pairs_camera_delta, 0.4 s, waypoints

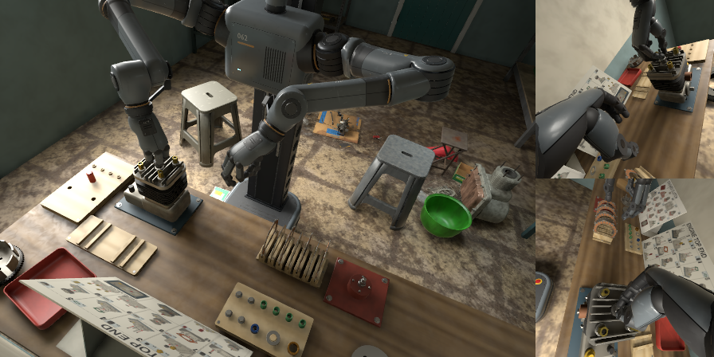R -303 -63 878, -24 48 84, 51 80 -31, 3, tips 17 36 123, 24 52 123, 6 58 125, -13 40 61. L -65 -10 817, -9 68 72, 86 -31 40, 47, tips 17 -15 124, 26 -78 125, 6 -78 125, -13 -40 66. Base. Camera 832, 9 -69 -72

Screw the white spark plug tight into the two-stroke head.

R: position x=-3 y=+2 z=-2 rotation rx=-4.8 ry=+34.4 rz=+36.4 grip=-3 thumb thumb_x=+2 thumb_y=+18 thumb_z=-7 index index_x=-1 index_y=-6 index_z=-3 middle middle_x=+0 middle_y=-13 middle_z=-6 ring ring_x=+0 ring_y=+1 ring_z=-4 | L: position x=-1 y=+0 z=+0 grip=+1 thumb thumb_x=+0 thumb_y=+0 thumb_z=+0 index index_x=+0 index_y=-1 index_z=+0 middle middle_x=+0 middle_y=+0 middle_z=+0 ring ring_x=+0 ring_y=+0 ring_z=-1
